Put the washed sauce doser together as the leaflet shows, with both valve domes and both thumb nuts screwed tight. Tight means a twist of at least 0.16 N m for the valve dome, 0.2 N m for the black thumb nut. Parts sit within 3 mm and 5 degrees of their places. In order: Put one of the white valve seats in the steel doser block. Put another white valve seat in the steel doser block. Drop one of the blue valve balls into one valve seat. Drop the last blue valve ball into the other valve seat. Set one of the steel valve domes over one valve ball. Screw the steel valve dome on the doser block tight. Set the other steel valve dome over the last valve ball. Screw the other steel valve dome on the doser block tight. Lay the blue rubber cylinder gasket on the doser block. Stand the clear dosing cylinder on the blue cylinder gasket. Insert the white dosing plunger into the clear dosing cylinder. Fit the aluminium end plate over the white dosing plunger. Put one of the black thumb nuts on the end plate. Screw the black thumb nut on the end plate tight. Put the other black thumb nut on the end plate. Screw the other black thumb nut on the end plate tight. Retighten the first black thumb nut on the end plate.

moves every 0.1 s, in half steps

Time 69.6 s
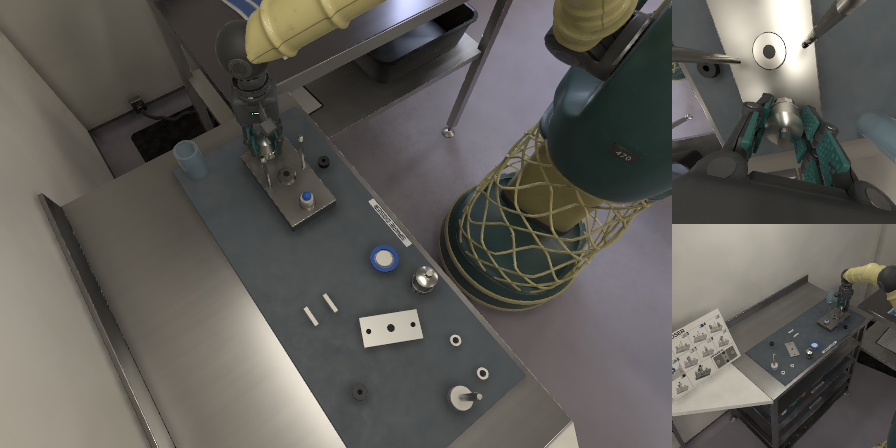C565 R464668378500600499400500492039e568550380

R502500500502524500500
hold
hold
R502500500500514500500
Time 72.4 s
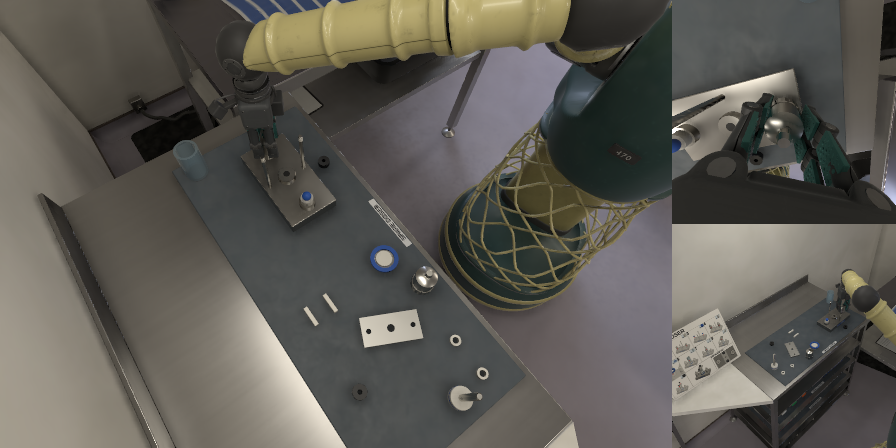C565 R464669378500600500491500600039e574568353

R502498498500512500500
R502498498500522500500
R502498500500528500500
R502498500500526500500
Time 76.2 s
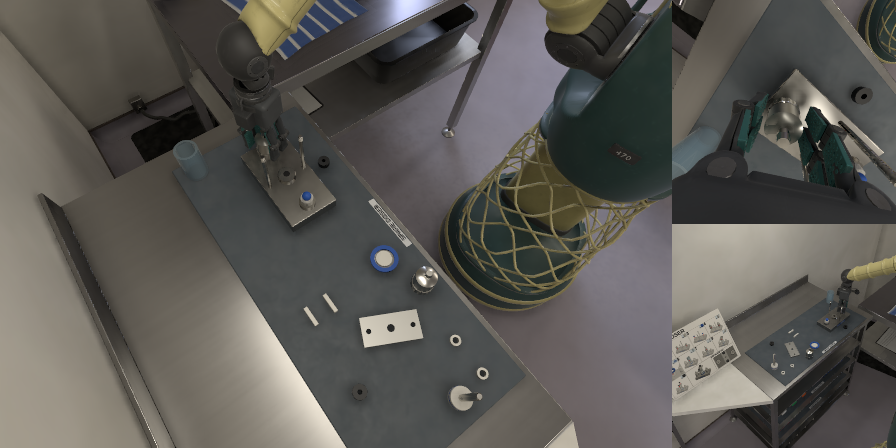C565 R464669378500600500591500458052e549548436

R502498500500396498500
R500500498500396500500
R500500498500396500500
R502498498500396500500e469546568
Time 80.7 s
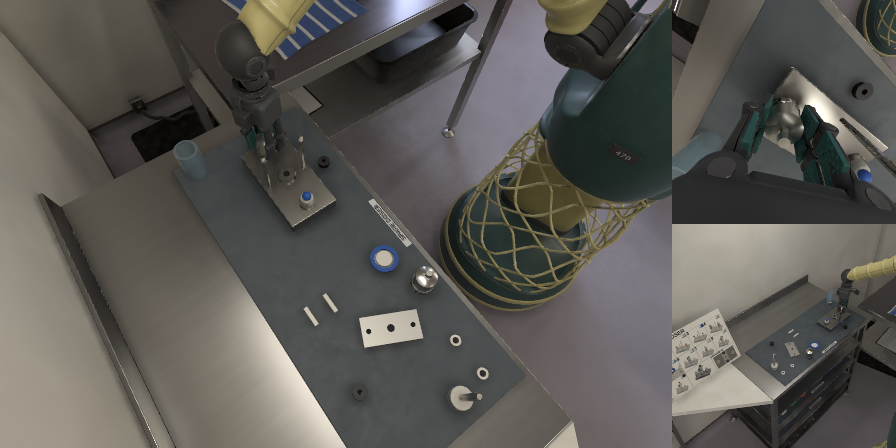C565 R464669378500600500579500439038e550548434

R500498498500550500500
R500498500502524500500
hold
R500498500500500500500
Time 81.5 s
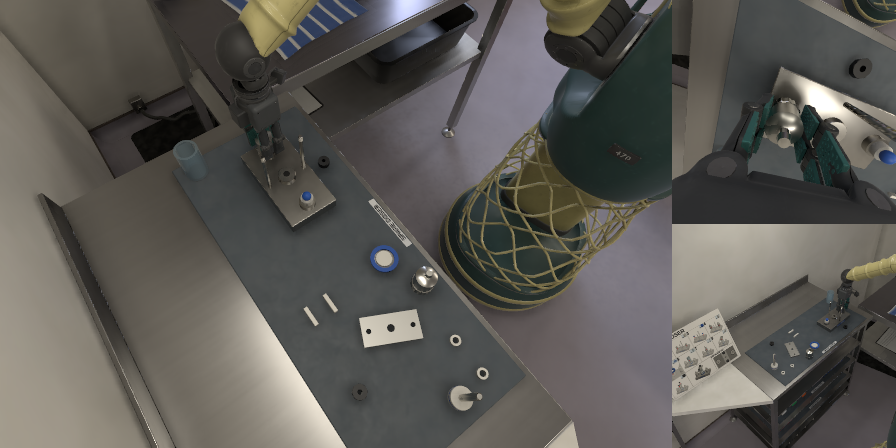C565 R464669378500600500565500424038e553546427

R502500500500566500500
R502500500500592500500
R502500500500604500500
R502498500502602500500
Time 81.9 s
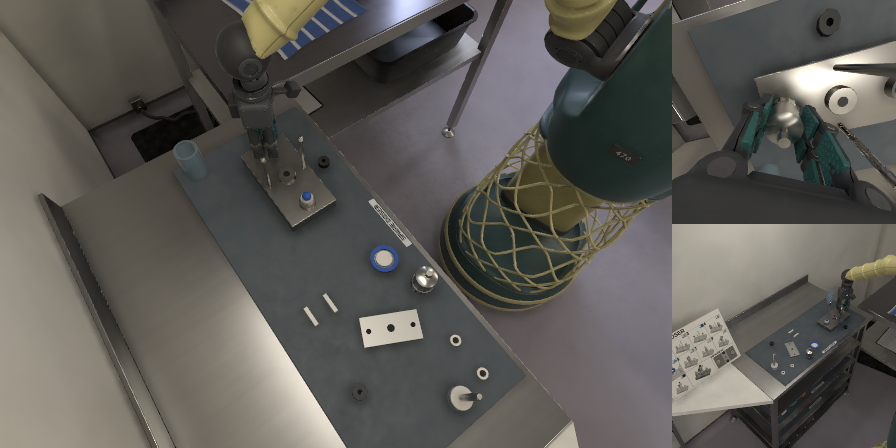C565 R464669378500600499499499400038e558544414

R502498500502578500500e520500440
R502498500500548500500
R502498500500524500500
hold
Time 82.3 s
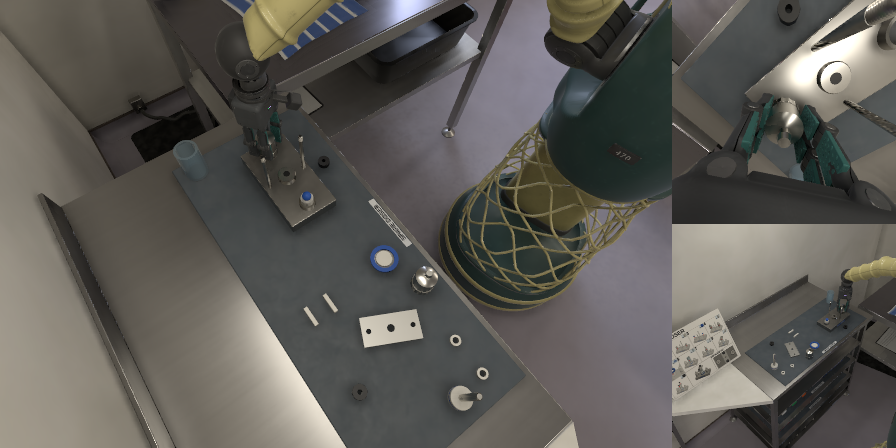C565 R464669378500600500467500406038e560545405

hold
R502498500500514500500
R502498500500534500500
R502500500500566500500
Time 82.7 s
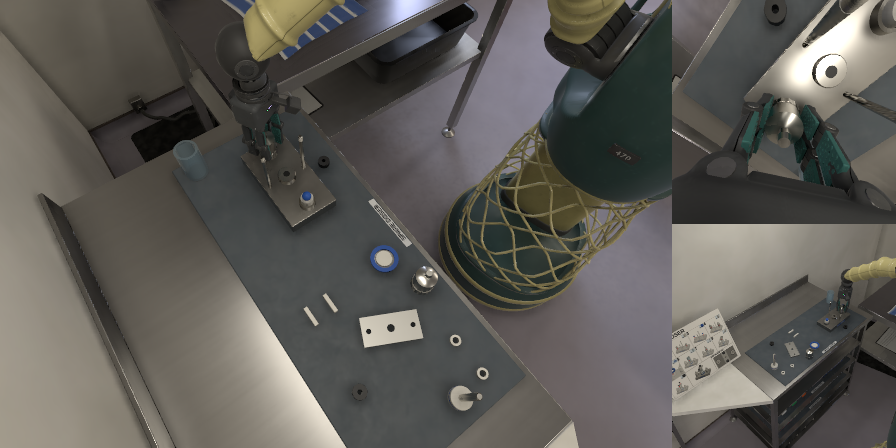C565 R464669378500600500450500413038e561545402

R502500498500592500500
R502500498502604500500
R502500498502602500500
R502500500502578502500
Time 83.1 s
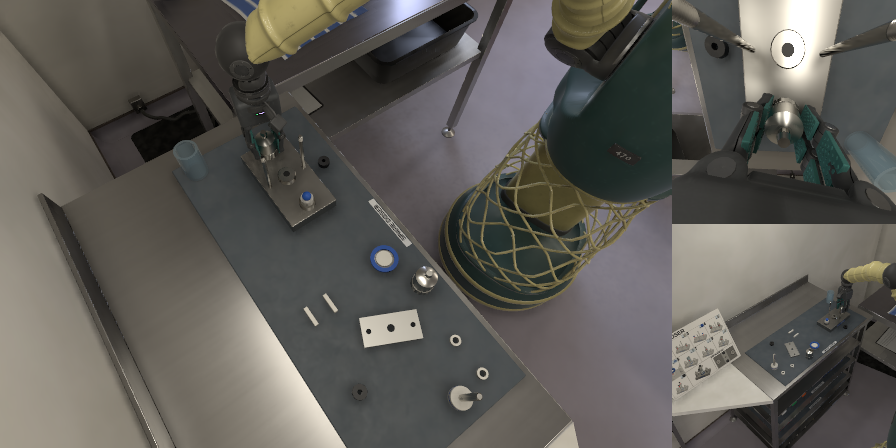C565 R464669378500600499407500462038e566548386

R502498500502548502500
R502498500500524500500
hold
hold
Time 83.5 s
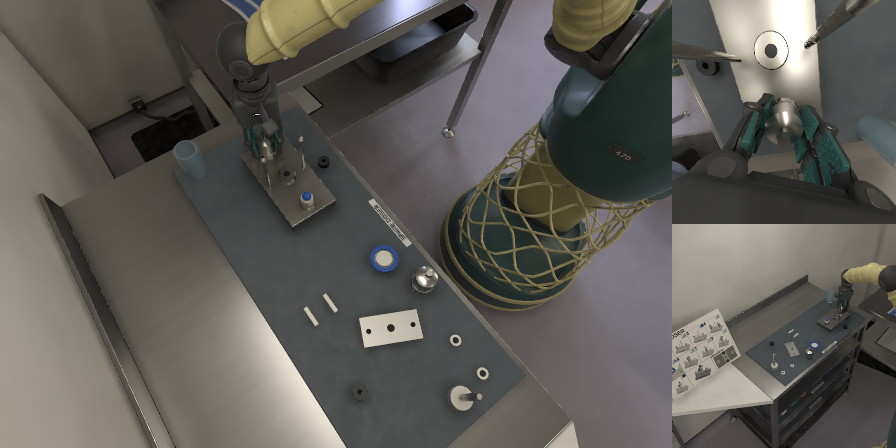C565 R464669378500600499401500485038e568550381

R502498500502514500500
R502500500502534500500
R502500498500566500500
R502498500500588500500
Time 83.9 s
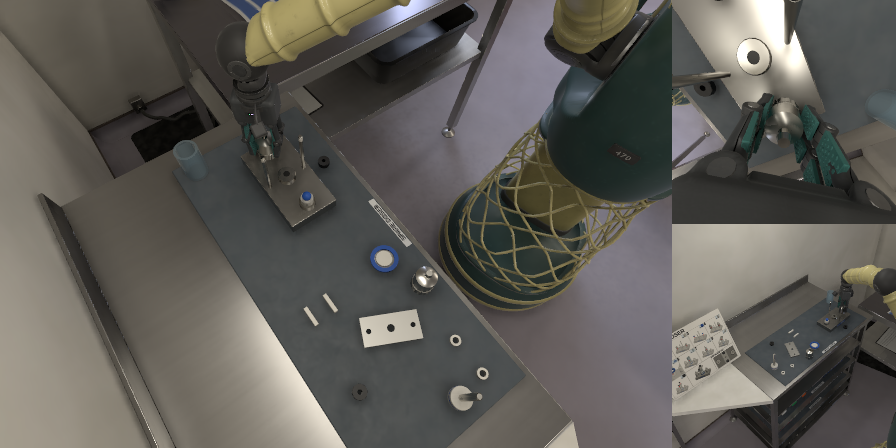C565 R464669378500600500402500521038e569553375

R502498500500576500500
R502498500500548500500
R502498500500524500500
hold
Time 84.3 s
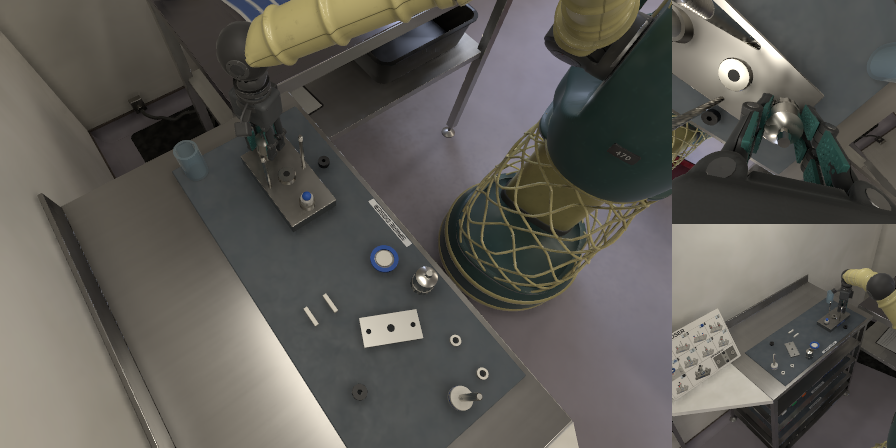C565 R464669378500600499413500550038e571557368

hold
R502498500502516500500
R502498498502536500500
R502500498500566500500
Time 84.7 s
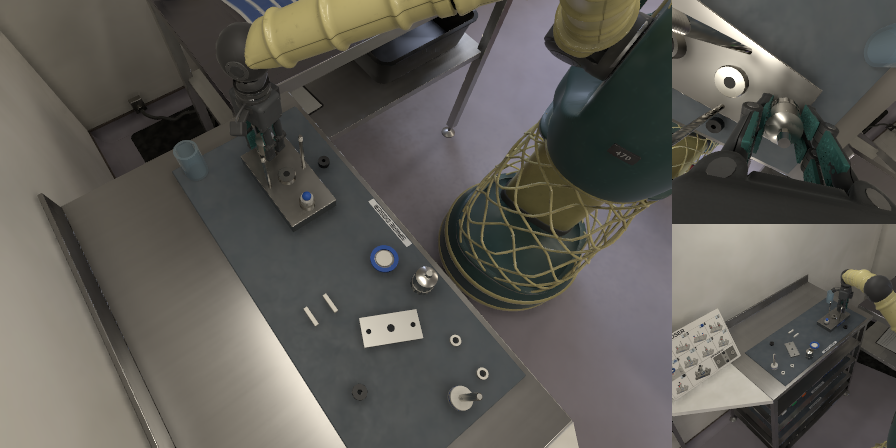C565 R464669378500600500420500560039e571558365

R502500500500588500500
R502500500500576500500
R502500500500550500500
R502500500500526500500
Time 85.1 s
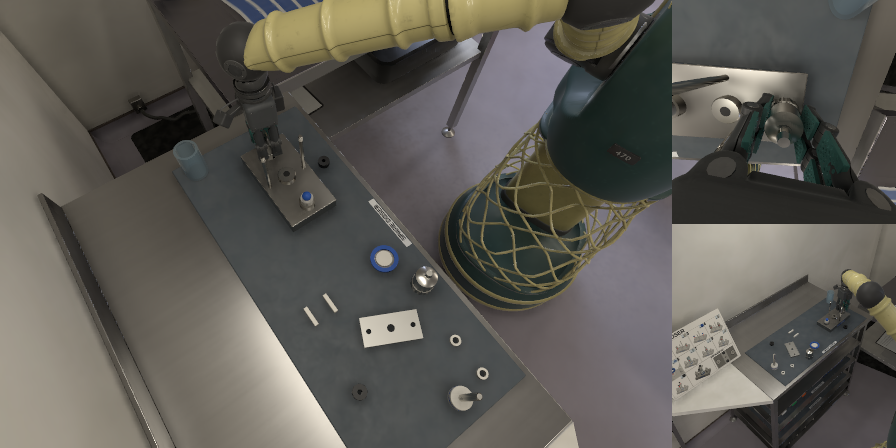C565 R464669378500600500461500592039e573564357

R502500500
hold
hold
R502500500500516500500
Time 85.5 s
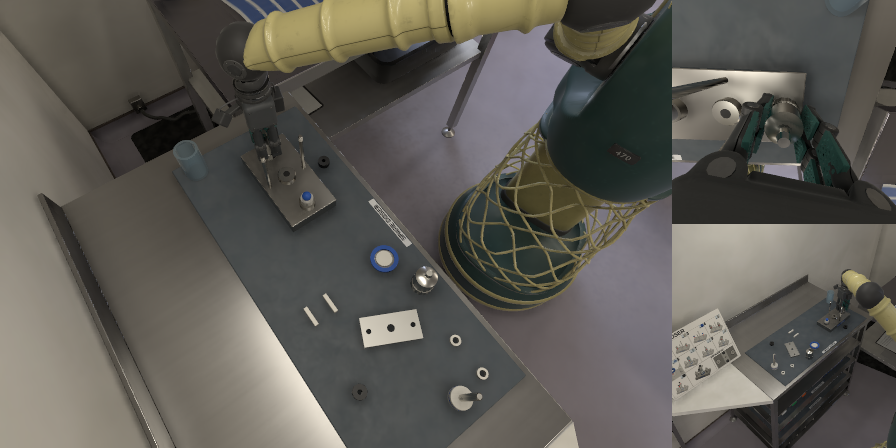C565 R464669378500600500465500594038e573565357

R502500500500532500500
R502500498500538500500
R502500498500540500500
R502500500500540500500
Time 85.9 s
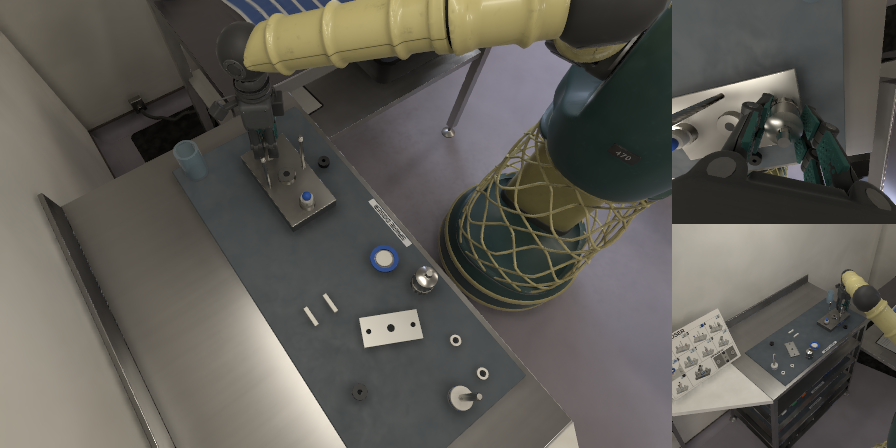C565 R464669378500600500493500600039e573568353

R502500500500536500500
R502500500500524498505
hold
hold
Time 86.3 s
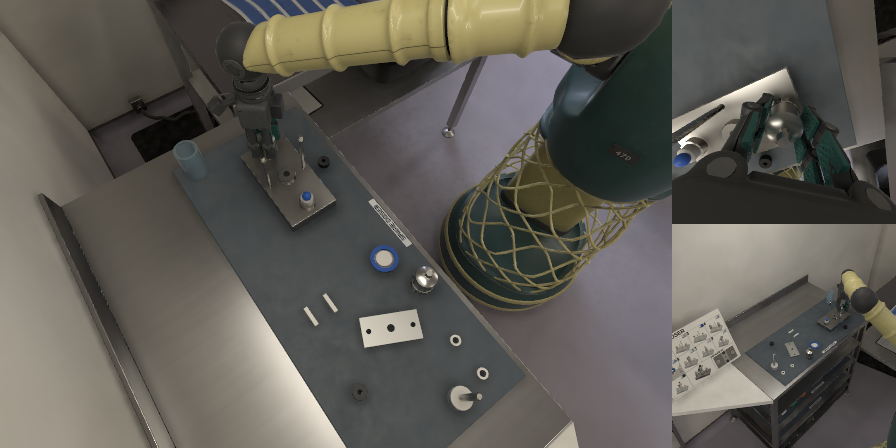C565 R464669378500600500507500600039e574570351

hold
hold
R502500500500500500515
R502500500500500500513
R500498500
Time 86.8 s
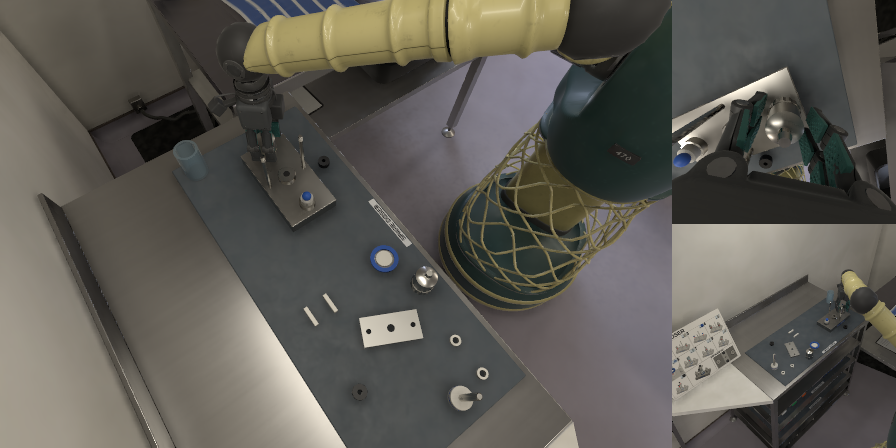C565 R464669378500600500507500600054e574570351

hold
hold
hold
hold
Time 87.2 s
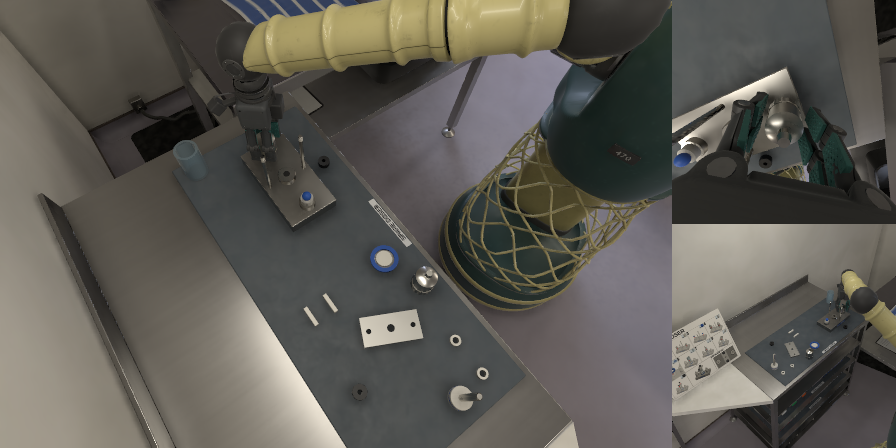C565 R464669378500600500507500600052e574570351

hold
hold
R500500500500484500500
R500500500500464500500e499490508
R500498500500434500500
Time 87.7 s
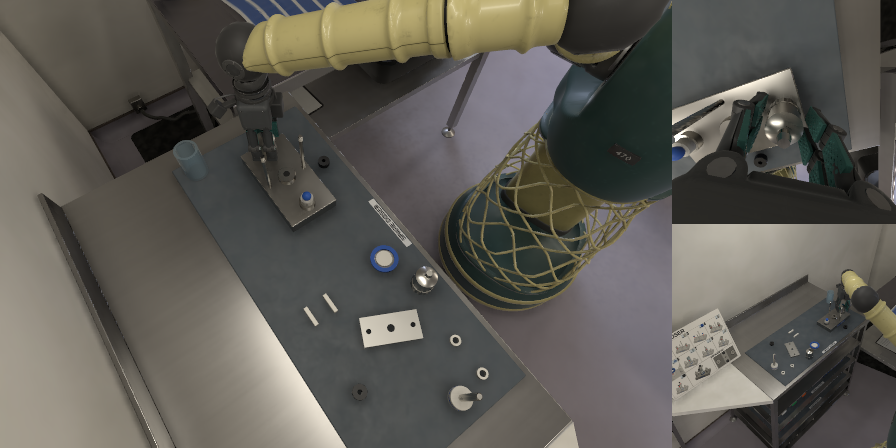C565 R464669378500600500494500600052e573569352

R502498500500408500500
R502498500500396500500
R502498500500394500500
R500500498500392500500
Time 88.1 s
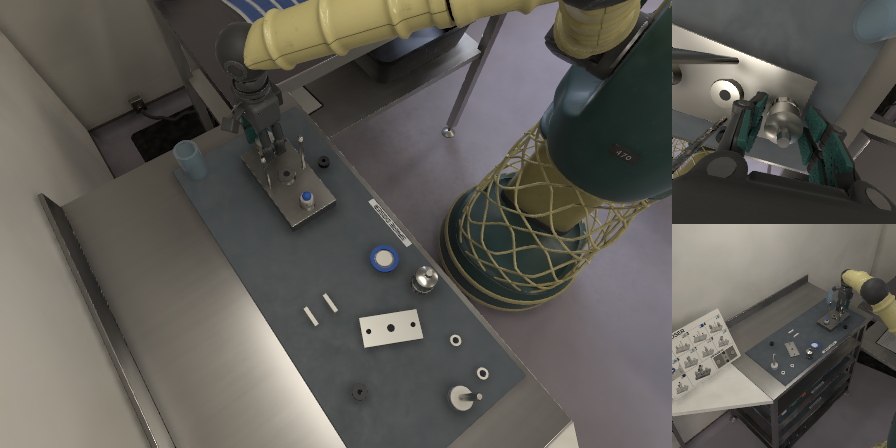C565 R464669378500600500429500570052e571560363

R500498500500392500500
R502498502498394500500
R504498499498394500500
R502498500500394500500
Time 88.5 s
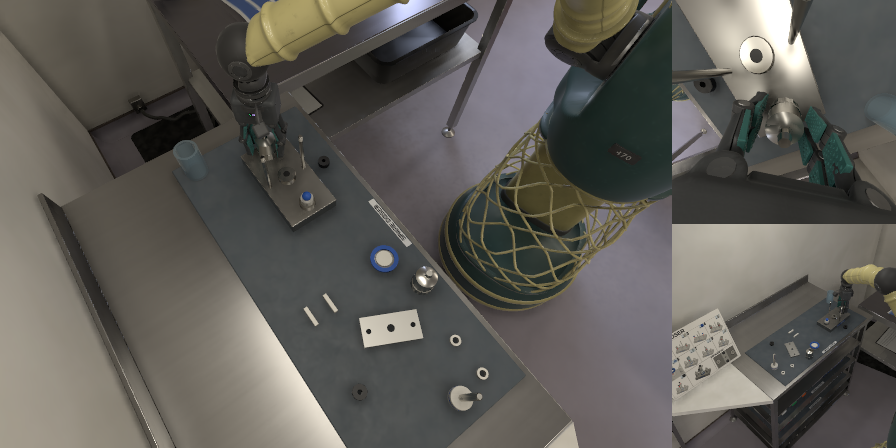C565 R464669378500600500400500497052e568551378

R500498500500394500500
R500498500500394500500
R500498500500394500500
R502498500500392500500
